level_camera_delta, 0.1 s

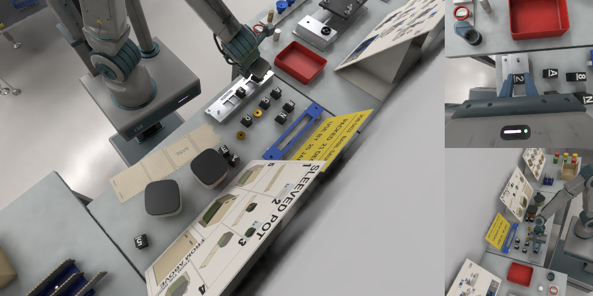R 122 609 550, 35 86 37, 73 0 -68, 23. Camera 670, 1 91 41, 100 -1 0

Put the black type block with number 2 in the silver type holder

R500505500500500500477
